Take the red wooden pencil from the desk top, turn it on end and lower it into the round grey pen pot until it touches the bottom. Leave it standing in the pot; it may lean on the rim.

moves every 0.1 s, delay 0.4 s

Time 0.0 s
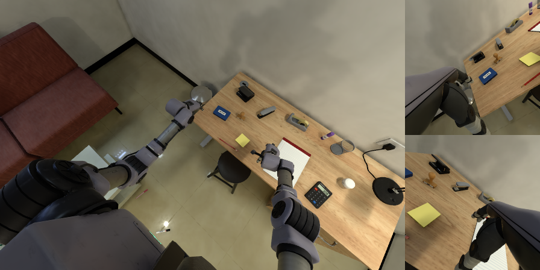C568 R588725313500600500565500576096t515488623i526605624m505606625r484606622l460602603e557617239 L485701366500600500435500424096t515512623i526395624m505394625r484394622l460398603e429648278 E540569

hold
B500499504
B501496513
B501491526
B502486540
B503483553
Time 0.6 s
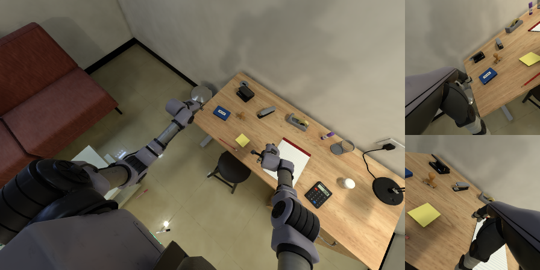C568 R588725313500600500565500576096t515488623i526605624m505606625r484606622l460602603e557617239 L485701366500600500435500424096t515512623i526395624m505394625r484394622l460398603e429648278 E540569

B504480562
B504477569
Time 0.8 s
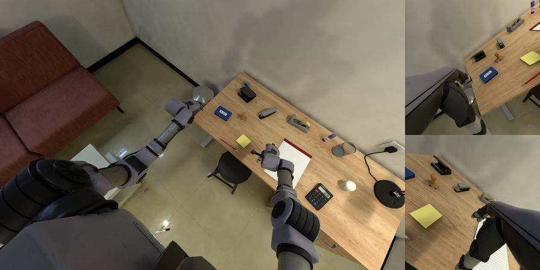C568 R587725313500600500564500577096t515488623i526605624m505606625r484606622l460602603e557617239 L484701366500600500436500423096t515512623i526395624m505394625r484394622l460398603e429648278 E540569

B505476573
B505475578
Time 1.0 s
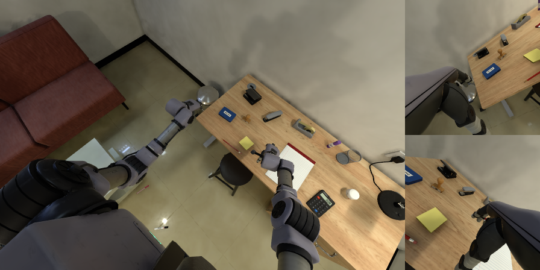C568 R586725314500600500563500577096t515488623i526605624m505606625r484606622l460602603e557617239 L483701365500600500437500423096t515512623i526395624m505394625r484394622l460398603e429648278 E540569

B505475578
B505475575
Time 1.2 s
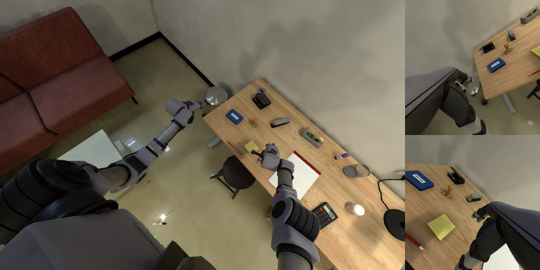C567 R586724315500600500563500578096t515488623i526605624m505606625r484606622l460602603e557617239 L483701366500600500437500422096t515512623i526395624m505394625r484394622l460398603e429648278 E540569

B504477570
B504479563
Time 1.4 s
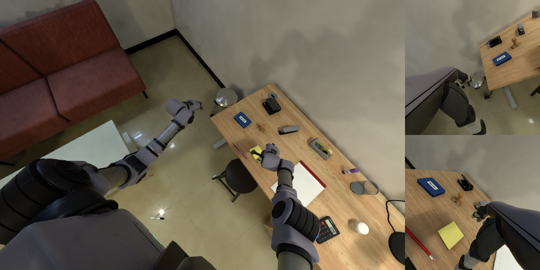C568 R586725315500600500563500578096t515488623i526605624m505606625r484606622l460602603e557617239 L482701365500600500437500422096t515512623i526395624m505394625r484394622l460398603e429648278 E540569

B503483552
B503486543
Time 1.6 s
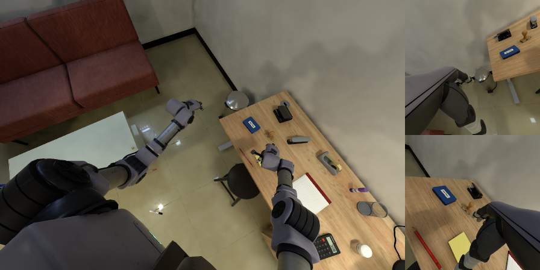C567 R586725315500600500563500578096t515488623i526605624m505606625r484606622l460602603e557617239 L482701366500600500437500422096t515512623i526395624m505394625r484394622l460398603e429648278 E540569

B502491529
B501495516
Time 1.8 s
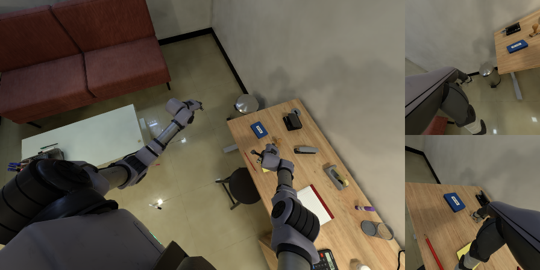C568 R588725313500600500565500576096t515488623i526605624m505606625r484606622l460602603e557617239 L486701366500600500435500424096t515512623i526395624m505394625r484394622l460398603e429648278 E540569

hold
hold
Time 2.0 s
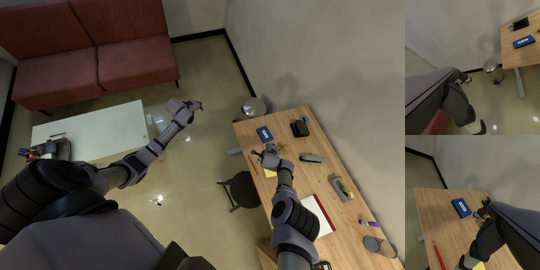C569 R588724308500600500563500578096t515488623i526605624m505606625r484606622l460602603e560617232 L484701358500600500437500422096t515512623i526395624m505394625r484394622l460398603e431648270 E540569

hold
hold
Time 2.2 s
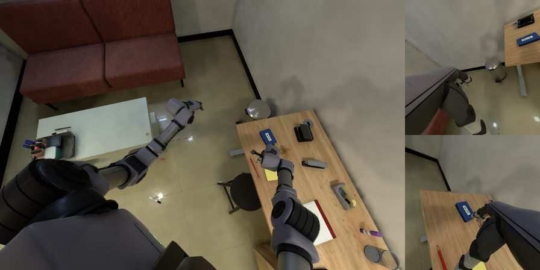C569 R589725306500600500564500577096t515488623i526605624m505606625r484606622l460602603e560617232 L486701358500600500436500423096t515512623i526395624m505394625r484394622l460398603e431648270 E540569

E499500
E487499
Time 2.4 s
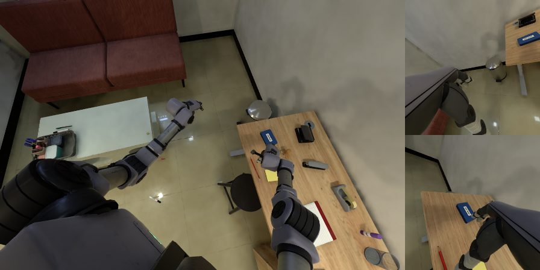C569 R589725306500600500564500577096t515488623i526605624m505606625r484606622l460602603e560617232 L486701358500600500436500423096t515512623i526395624m505394625r484394622l460398603e431648270 E540569

E464498
E434496
E403494
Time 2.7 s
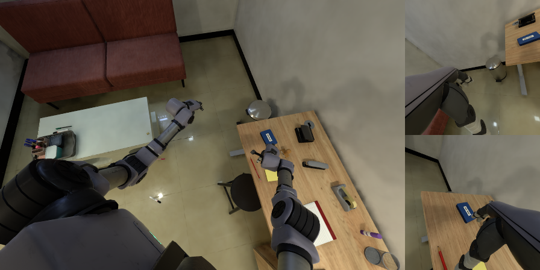C569 R589725307500600500564500577096t515488623i526605624m505606625r484606622l460602603e560617232 L486701358500600500436500423096t515512623i526395624m505394625r484394622l460398603e431648270 E540569

E375492
E353491
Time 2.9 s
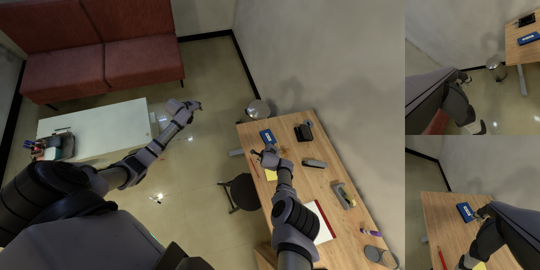C569 R588725307500600500563500578096t515488623i526605624m505606625r484606622l460602603e560617233 L485701358500600500437500422096t515512623i526395624m505394625r484394622l460398603e431648269 E539569

E340490
E334490
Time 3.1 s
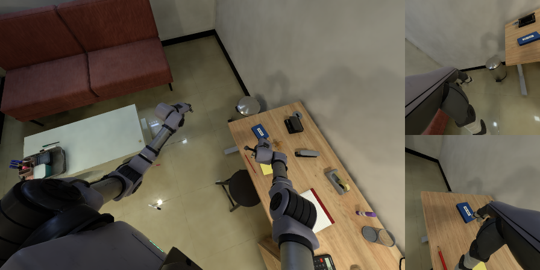C567 R579725323500600500556500583096t515488623i526605624m505606625r484606622l460602603e557617246 L471701364500600500444500417096t515512623i526395624m505394625r484394622l460398603e426648270 E533568

E335490
E346491
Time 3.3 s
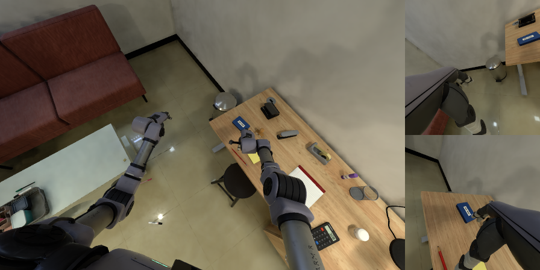C569 R562730328500600500534500594096t515488623i526605624m505606625r484606622l460602603e559622249 L448706343500600500466500406096t515512623i526395624m505394625r484394622l460398603e426653241 E515567

E364492
E389493
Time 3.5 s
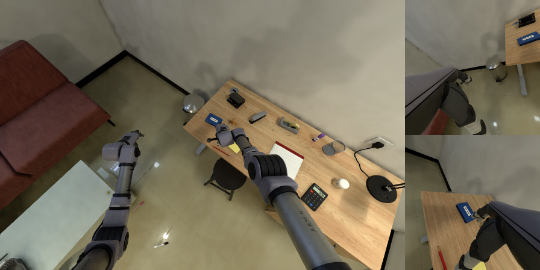C567 R524727346500600500502500600096t515488623i526605624m505606625r484606622l460602603e548620270 L411703322500600500498500400096t515512623i526395624m505394625r484394622l460398603e424650219 E495566

E420495
E453497
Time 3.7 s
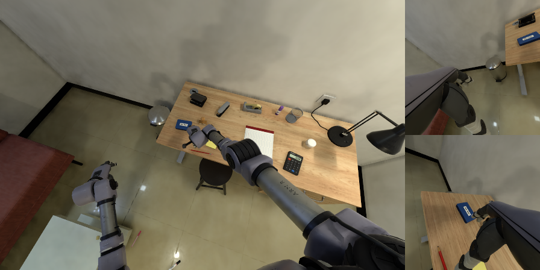C565 R489726350500600500465500594096t515488623i526605624m505606625r484606622l460602603e538619288 L392702287500600500535500406096t515512623i526395624m505394625r484394622l460398603e442649195 E480565

hold
hold
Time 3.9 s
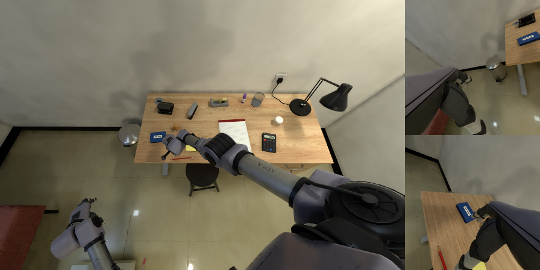C564 R448725338500600500438500579096t515488623i526605624m505606625r484606622l460602603e514618294 L375702249500600500562500421096t515512623i526395624m505394625r484394622l460398603e450649176 E458564

hold
hold
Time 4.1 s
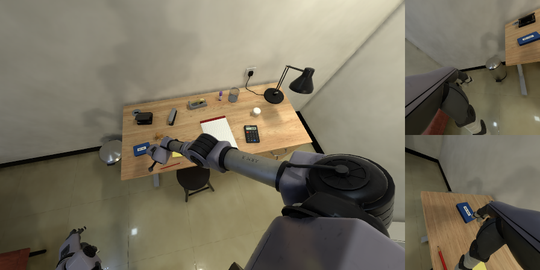C564 R424728328500600500424500565096t515488623i526605624m505606625r484606622l460602603e498621298 L371704226500600500576500435096t515512623i526395624m505394625r484394622l460398603e459651170 E449563

hold
hold
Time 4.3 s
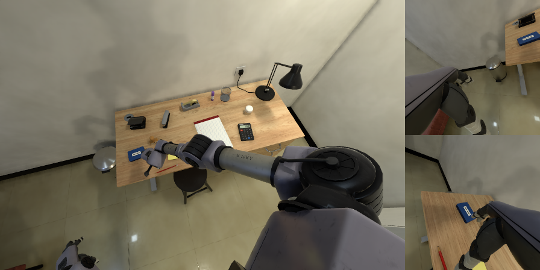C563 R418728323500600500419500559096t515488623i526605624m505606625r484606622l460602603e494621298 L372704217500600500581500441096t515512623i526395624m505394625r484394622l460398603e464651167 E446563

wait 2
R500501501500501500500
R501502502500502500500
R502503503500504499500
R503503505500505499500
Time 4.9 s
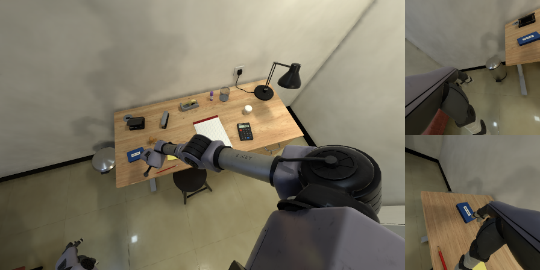C563 R417728322500600500419500558096t515488623i526605624m505606625r484606622l460602603e493621298 L372704216500600500581500441096t515512623i526395624m505394625r484394622l460398603e465651167 E446563

R504503505500506499500e514519490
R506502506500507500500e517522488
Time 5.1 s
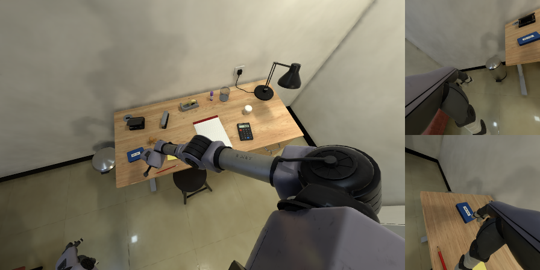C563 R417728322500600500419500559096t515488623i526605624m505606625r484606622l460602603e494621298 L372704216500600500581500441096t515512623i526395624m505394625r484394622l460398603e465651167 E446563

R509501506500508500500
R512499506501509500500
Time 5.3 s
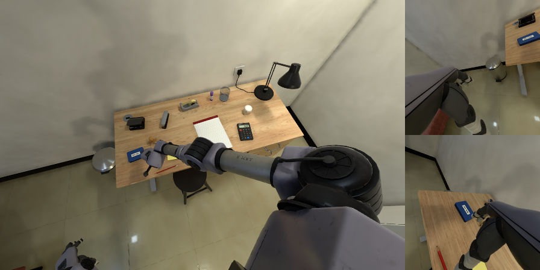C563 R418729323501600500421500562096t515488623i526605624m505606625r484606622l460602603e495623297 L372704216500600500581500441096t515512623i526395624m505394625r484394622l460398603e465651167 E446563

R514496505501510499500
R517494504500510499500
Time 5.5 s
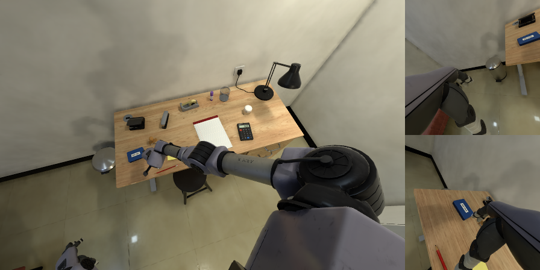C563 R418729324501600500423501564096t515488623i526605624m505606625r484606622l460602603e498627295 L372704216500600500581500441096t515512623i526395624m505394625r484394622l460398603e465651167 E446563

R519491504500511500500
R522489503501511500500
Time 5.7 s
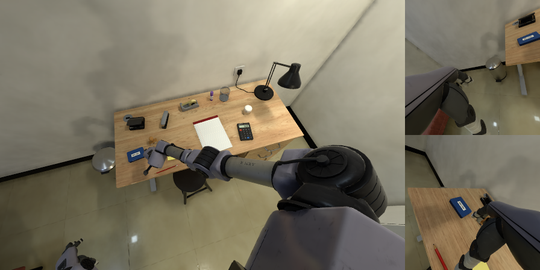C563 R420730325501600499427501569096t515488623i526605624m505606625r484606622l460602603e502632292 L372704216500600500581500441096t515512623i526395624m505394625r484394622l460398603e465651167 E446563

R523488501501511500500
R523487500500511500500
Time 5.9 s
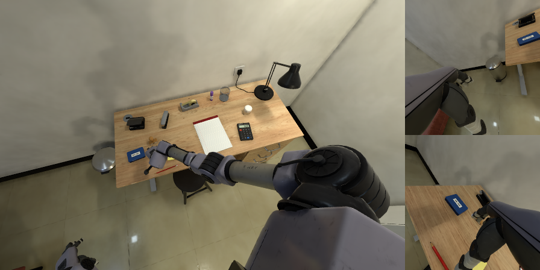C563 R424728326502600500434501575096t515488623i526605624m505606625r484606622l460602603e507637288 L372704216500600500581500441096t515512623i526395624m505394625r484394622l460398603e465651167 E446563

R524485499500511501500
R522486498501509501500
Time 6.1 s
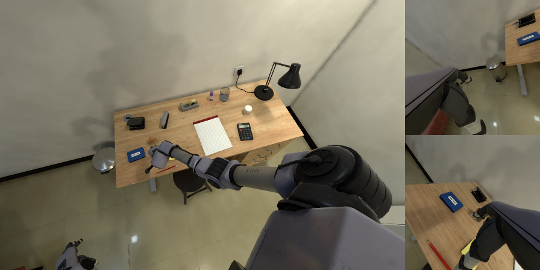C563 R428726327501600500440501580096t515488623i526605624m505606625r484606622l460602603e512641285 L372704216500600500581500441096t515512623i526395624m505394625r484394622l460398603e465651167 E446563

R520487498500508500500
R516489498500507500500
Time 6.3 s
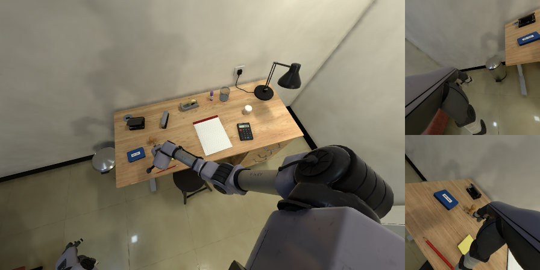C563 R433724327501600500447501585096t515488623i526605624m505606625r484606622l460602603e518645281 L372704216500600500581500441096t515512623i526395624m505394625r484394622l460398603e465651167 E446563

R513491499500505500500
R509494498500503500500
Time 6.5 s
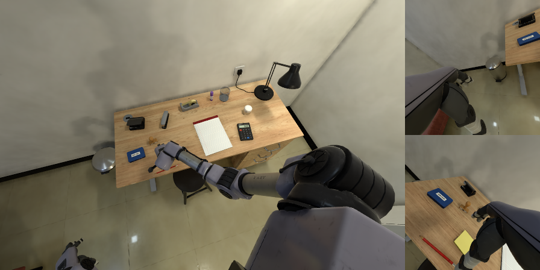C563 R438720327500600500454500589096t515488623i526605624m505606625r484606622l460602603e523648277 L372704216500600500581500441096t515512623i526395624m505394625r484394622l460398603e465651167 E446563

R505497499
R501499500
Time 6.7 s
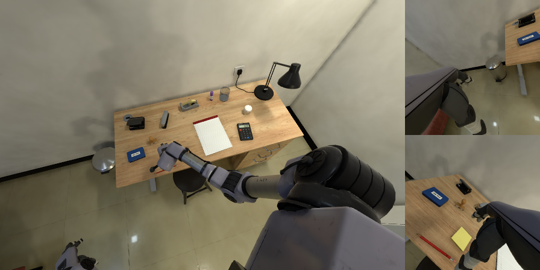C563 R442718327500600500458500591096t515488623i526605624m505606625r484606622l460602603e527650274 L373704216500600500581500441096t515512623i526395624m505394625r484394622l460398603e465651167 E446563

hold
hold
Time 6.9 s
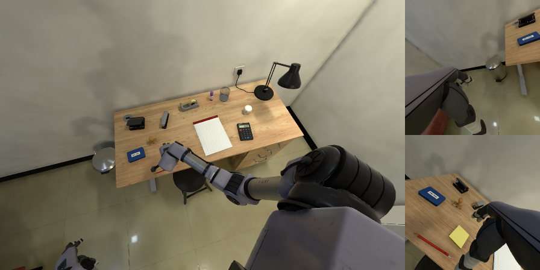C563 R445716326500600500462500592096t515488623i526605624m505606625r484606622l460602603e530651272 L372704216500600500581500441096t515512623i526395624m505394625r484394622l460398603e465651167 E446563

Rm500499500
Rm500488501r501494501l500499500
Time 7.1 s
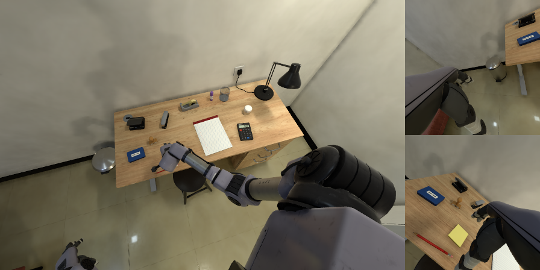C563 R446716326500600500462500593096t515488623i526605624m505606625r484606622l460602603e531651272 L372704216500600500581500441096t515512623i526395624m505394625r484394622l460398603e465651167 E446563

Rm500457488r503467498l504482506
Rm500443464r505439474l510452499
Ri500499500m500458455r504446453l512440473
Rm500482467r501472451l508460454
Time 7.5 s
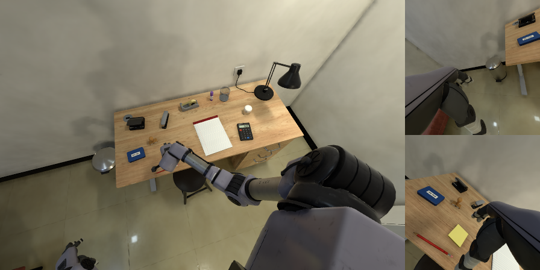C563 R446716326500600500462500593096t515488623i526605624m505605625r484606622l460602603e531651272 L372704216500600500581500441096t515512623i526395624m505394625r484394622l460398603e465651167 E446563

Rr500494471l502486460
Rm500498493
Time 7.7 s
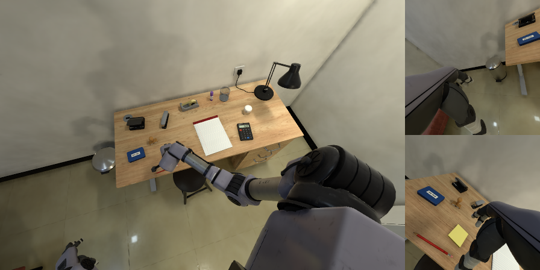C563 R446716326500600500462500593087t515488623i526605624m505574619r486582622l463590608e531651272 L372704216500600500581500441096t515512623i526395624m505394625r484394622l460398603e465651167 E446563

Rr500500496l500500494
R500501500m500500497 L500501500
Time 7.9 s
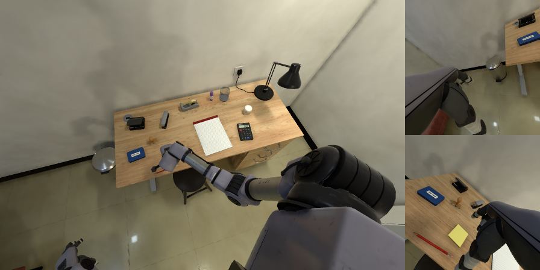C563 R446716326500600500462500593073t515488623i526604625m505546585r489542586l473542590e531651272 L372704216500600500581500441096t515512623i526395624m505394625r484394622l460398603e465651167 E446563

R500506500e500506500 L500506500e500506500
R500513500e500514500 L500513500e500514500
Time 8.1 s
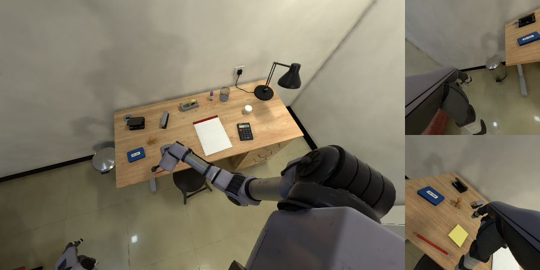C563 R446716326500600500462500593071t515488623i526604624m505544578r489540568l473538563e531651272 L372704216500600500581500441096t515512623i526395624m505394625r484394622l460398603e465651167 E446563

R500520500e500520500 L500520500e500520500
R500524500e499521500 L500525500e500521501
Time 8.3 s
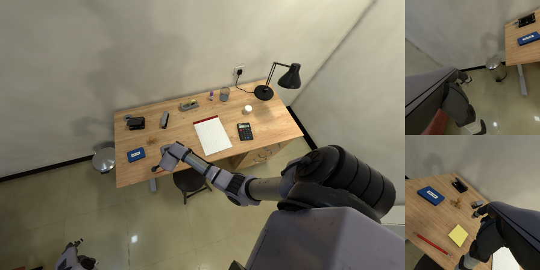C563 R446716326500600500462500593071t515488623i526604624m505543575r489540566l473538560e531651272 L372704216500600500581500441096t515512623i526395624m505394625r484394622l460398603e465651167 E446563

R500526500e499521501 L500526500e500521501
R500523500e499521500 L500523500e500521500
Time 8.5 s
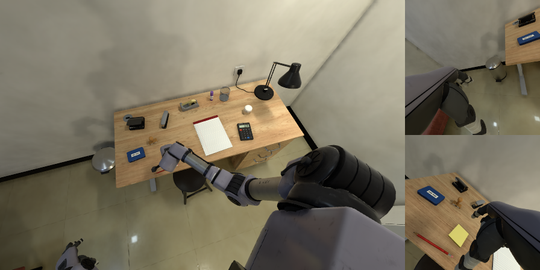C563 R446717326500600500462500593071t515488623i526604624m505544575r489540566l473538560e531651272 L372706216500600500581500441096t515512623i526395624m505394625r484394622l460398603e465651167 E446563

R500522500e500521500 L500521500e500521500
R500520500e500521500 L500520500e500521500
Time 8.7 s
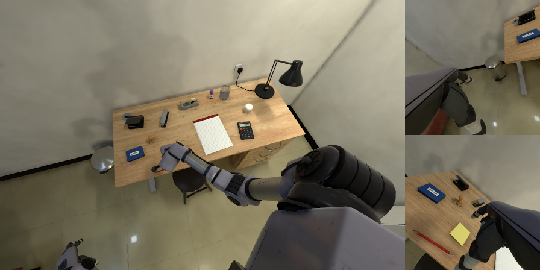C564 R449718321500600500462500592071t515488623i526604624m505544575r489540566l473538560e535652267 L377707210500600500581500442096t515512623i526395624m505394625r484394622l460398603e470652162 E446563

R500522500e500521500 L500522500e500521500
R501521500e500521500 L500521500e500521500
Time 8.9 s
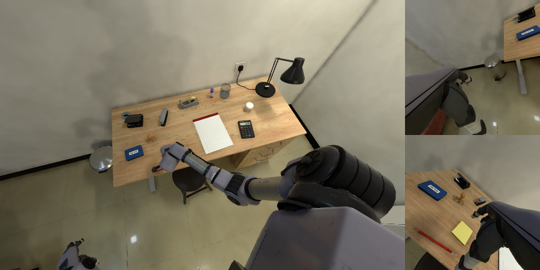C563 R453721320500600500462500592071t515488623i526604624m505544575r489540566l473538560e538654266 L380710209500600500581500442096t515512623i526395624m505394625r484394622l460398603e473654162 E446563

R500521500e500521500 L500521500e500521500
R500521500e500521500 L500520500e500521500
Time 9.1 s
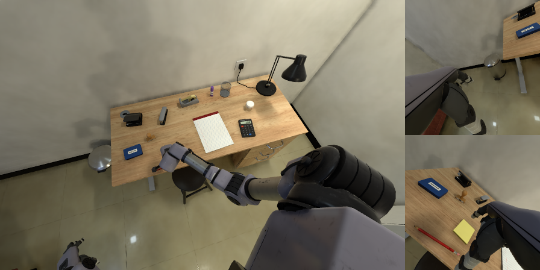C563 R449719325500600500463500593071t515488623i526604624m505544575r489540566l473538560e533651270 L375707215500600500581500441096t515512623i526395624m505394625r484394622l460398603e468652166 E446563

R500520500e500521500 L500521500e500521500
R500518500e500521499 L500519500e500521499
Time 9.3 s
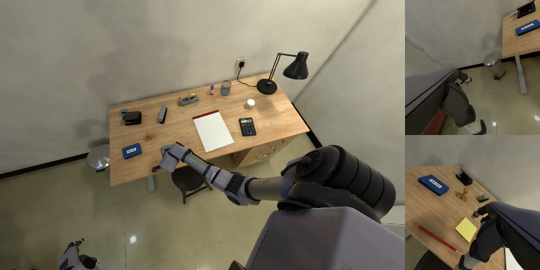C562 R452714330500600500463500593071t515488623i526604624m505544575r489540566l473538560e536648276 L378703220500600500581500441096t515512623i526395624m505394625r484394622l460398603e470648171 E446563

R500513500e501521498 L500513500e500520498
R500507500
